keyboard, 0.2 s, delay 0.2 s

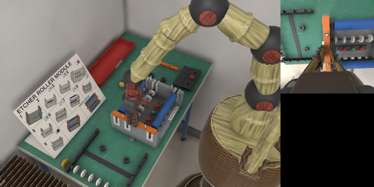R -23 1110 782, 0 100 0, 49 0 87, 21. Base. Camera 1232, 0 76 65, 100 0 0

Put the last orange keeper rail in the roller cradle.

> r3 x10
